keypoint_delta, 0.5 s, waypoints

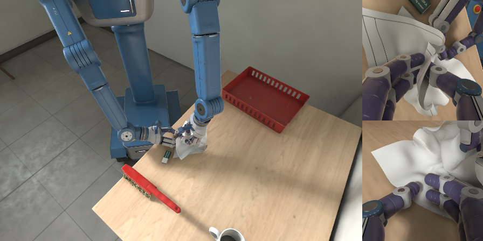R -21 780 500, 92 36 12, 19 -17 -97, 6, tips 0 -12 145, 12 11 147, -12 11 146. L 20 721 455, -26 96 9, -40 -19 90, 0, tips 0 7 146, 12 -5 147, -12 -2 148. Camera 799, -1 80 61, 100 2 0

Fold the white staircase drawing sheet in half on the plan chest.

R500502501499504503500502494t500500500i500500500m500507502 L551482513449479487450482489t500482491i500514493m500514493
